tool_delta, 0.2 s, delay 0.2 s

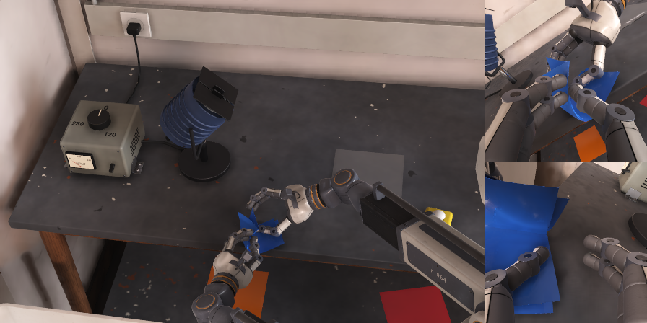R -48 1431 1163, -90 43 2, -14 -33 93, 40, tips 0 -29 145, 12 28 146, -12 28 146. L -65 1393 1068, 32 19 93, 76 53 -37, 0, tips 0 11 147, 12 -7 148, -12 -5 148. Camera 1453, -4 73 69, 100 6 0

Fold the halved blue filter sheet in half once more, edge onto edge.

R498500501500499499502t500498500i500500500m500500500 L502508503494493517500t500493497i500505497m500507498
